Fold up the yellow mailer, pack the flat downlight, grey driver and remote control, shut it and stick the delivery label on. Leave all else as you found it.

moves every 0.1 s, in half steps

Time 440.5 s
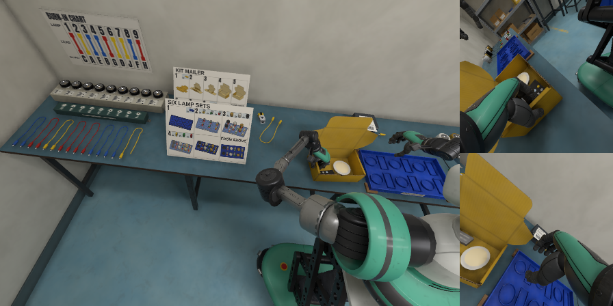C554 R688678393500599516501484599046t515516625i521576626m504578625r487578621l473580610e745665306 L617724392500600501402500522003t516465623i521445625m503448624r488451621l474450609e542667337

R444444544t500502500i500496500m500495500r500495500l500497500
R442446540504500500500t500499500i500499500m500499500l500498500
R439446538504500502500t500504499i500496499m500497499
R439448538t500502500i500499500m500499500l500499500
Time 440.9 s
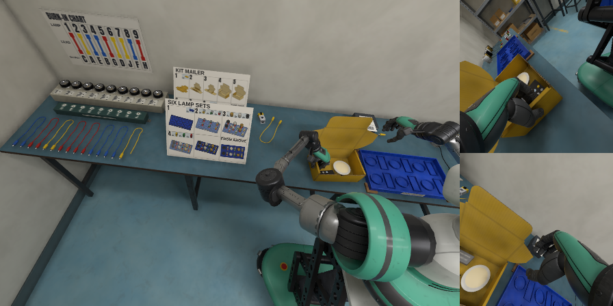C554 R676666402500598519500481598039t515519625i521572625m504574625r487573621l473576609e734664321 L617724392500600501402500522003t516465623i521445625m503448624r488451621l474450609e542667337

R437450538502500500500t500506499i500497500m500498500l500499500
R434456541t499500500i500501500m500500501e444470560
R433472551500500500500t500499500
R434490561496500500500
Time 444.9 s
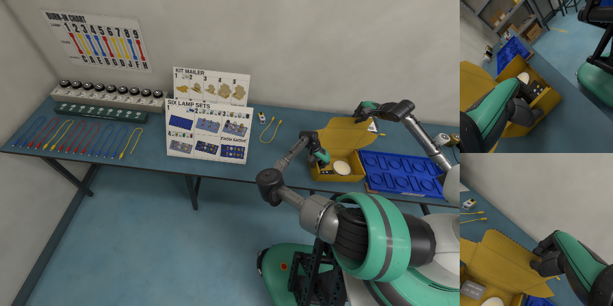C554 R650669423500599514500486599000t515539624i522551624m504551625r487552622l472554609e709658340 L617724392500600501402500522003t515465623i520446625m503448624r488451621l474450609e542667337

Rt504534483i498485493m501490495l501497499
Rt504533483 Lt495466483i499526486m502508496
Rr501494497
Rr501495498
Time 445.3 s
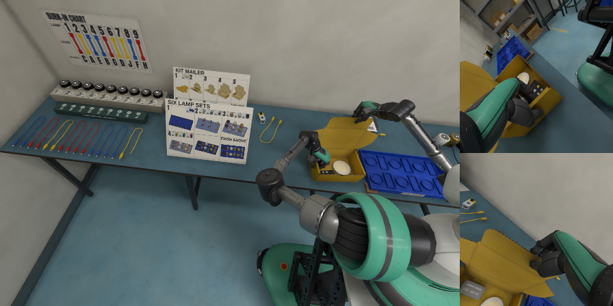C554 R650669423500599514500486599000t516538624i527549624m504550625r487551621l473553609e709658340 L618724392500600501402500522003t515465623i520446625m505448624r488451621l474450609e542667337

Lm500507496
R498500500506500499500
R499502492516500500500i493485492l501498500
R499504486526502499500
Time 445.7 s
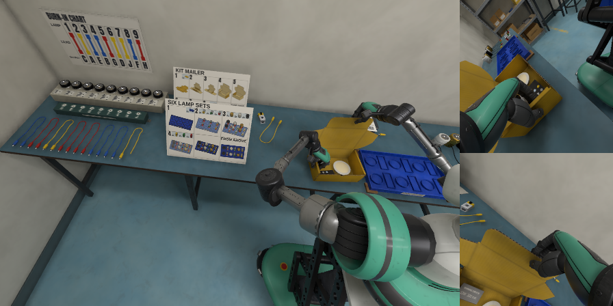C554 R650668422500598521499479598000t515538624i521551624m504551625r487552622l472554610e710660338 L617724392500600501402500522003t515465623i520446625m505448624r488451621l474450609e542667337

R500504482530502501500
R500504482530502501500t506534483i500486493m501490494r501494497l502496498e531522473
R500506484528502501500
R501508488528502501500
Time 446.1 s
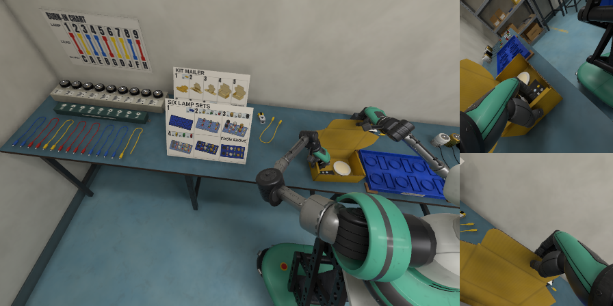C554 R650668419500592539500461592000t514538624i517551624m502551625r487552622l471555610e717665333 L617724392500600501402500522003t515465623i520446625m505448624r488451621l474450609e543667337

R499508488530502501500
R499508488530502499500
R501510488530502499500
R501510490530502501500
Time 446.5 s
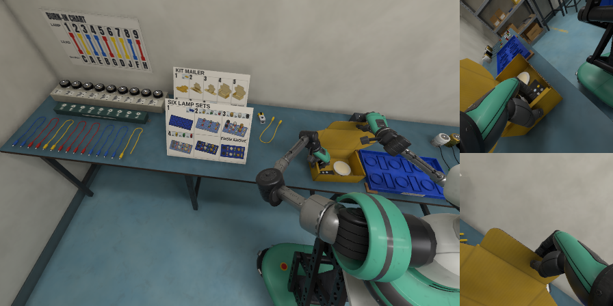C554 R650669416500580560499440580000t514539624i517551624m502551625r487552622l471556610e721670327 L617724392500600501402500522003t515465623i520446625m505448624r488451621l474450609e543667337

R501514488530504501500
R501516488530504501500
R501516488532504501500e509522473
R501520488532504501500
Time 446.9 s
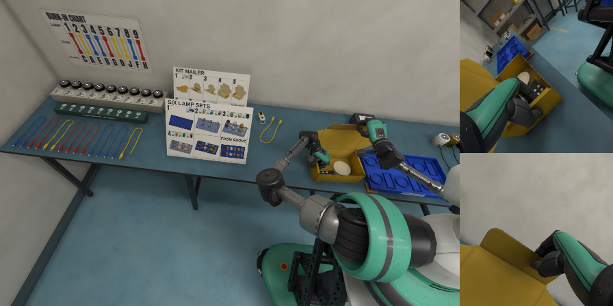C554 R650670413500565576499424565000t514539624i517551624m502551625r487552622l471556610e724674321 L617724392500600501402500522003t515465623i520446625m505448624r488451621l474450609e543667337

R501524488530502501500t506533483m503489494l502495498
R501528486530502503500
R500532484530504503500
R501530486524502502500l501496499
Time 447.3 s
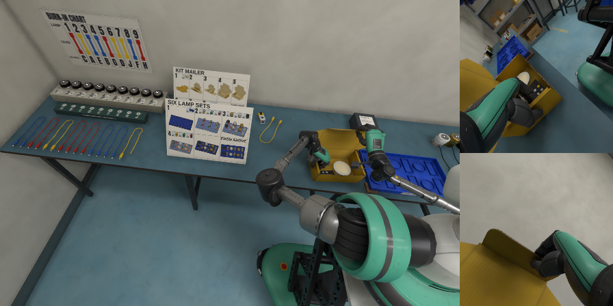C554 R650673409500547588500412547000t514539624i517551624m502551625r487552622l472554609e725679314 L617724392500600501402500522003t515465623i520446625m505448624r488451621l474450609e543667337

R502522496514502501500 Lt497466483m499507497r500503499
R502514504504502502500
R501508506
hold
Rt505532484i503485493m503488493l500498500
hold
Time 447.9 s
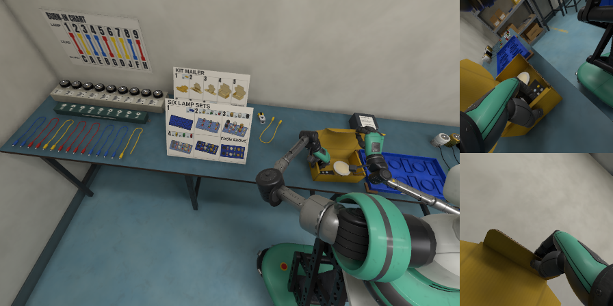C554 R650674409500543590499410543000t514539624i517551624m501551625r487552622l471554609e725680313 L617724392500600501402500522003t515465623i520446625m504448624r487451621l474450609e543667337

R502510504
R502516502500502502500m504488493l501497499
R500522500
R500526500502502504500
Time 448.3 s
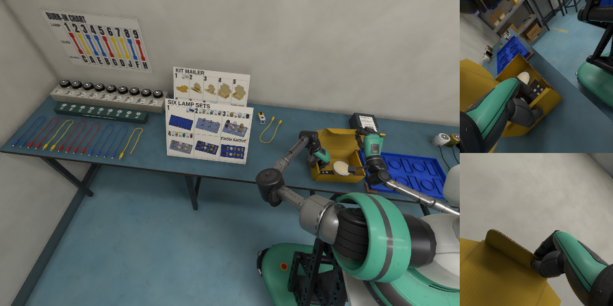C554 R650675408501542591499409542000t514539624i517551624m501551625r487552622l471552609e725681312 L617724392500600501402500522003t515465623i520446625m504448624r487451621l474450609e543667337

R500526500502502504500
R500526502504502502500l499499500
R500524502508500501500
R500526502508500501500r501495498l502499500
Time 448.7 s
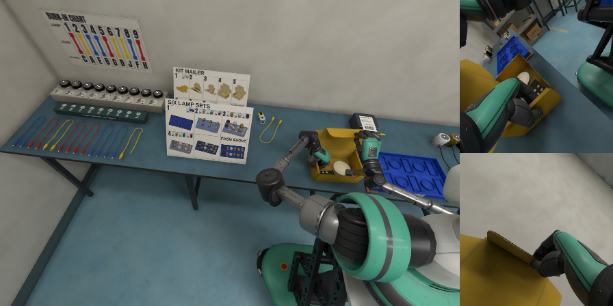C554 R650679407500536593500407536000t514539624i517551624m501551625r487551621l470551609e724682311 L617724392500600501402500522003t515465623i520446625m504448624r487451621l474450609e543667337

R500526500508500501500
R500526502506500501500e494502501
R498526502504500502500
hold
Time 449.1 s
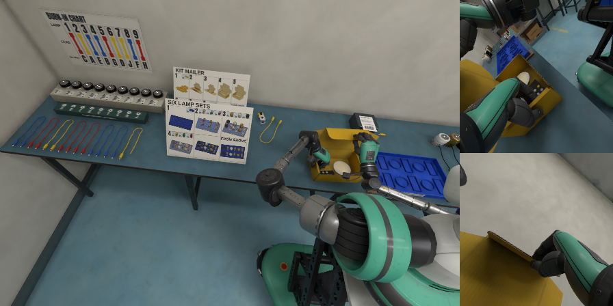C554 R650681407501530595500405530000t514539624i517551624m501552625r487551621l473550609e723682310 L617724392500600501402500522003t515465623i520446625m504448624r487451621l474450609e543667337

L498514498
R500514504496500502500t505533483m504486492r501496498
hold
R498514504
hold
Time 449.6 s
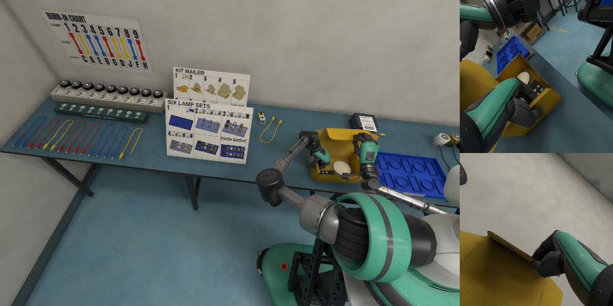C554 R650681407501529596500404529000t514539624i517551624m502552625r487551621l473550609e723683310 L617724392500600501402500522003t515465623i520446625m504448624r487451621l474450609e542667337

R498516504496500502500
R500522504502500502500
R500530504506498501500
R501532506508498501500
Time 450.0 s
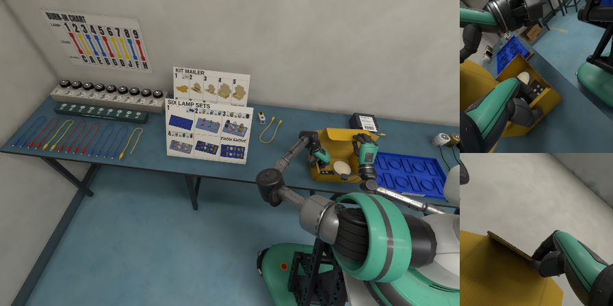C554 R650682407501525597500403525000t514539624i517551624m502553625r487551621l473550609e722683310 L617724392500600501402500522003t515465623i520446625m504448624r487451621l474450609e543667337

R501532506508498501500
R501532506506498501500
R501532506506500501500t503533484r500496498
R501530506506500501500
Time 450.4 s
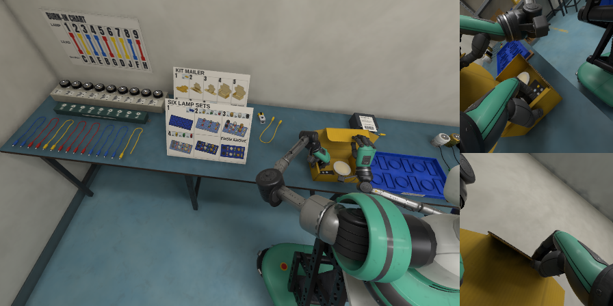C554 R650684407500516599500401516000t514539624i517552624m502554625r487552621l473550609e720684311 L617724392500600501402500522003t514465623i520446625m504448624r487451621l474450609e543667337

R501530506504498502500
Li499526486r501504498
R501522506
hold
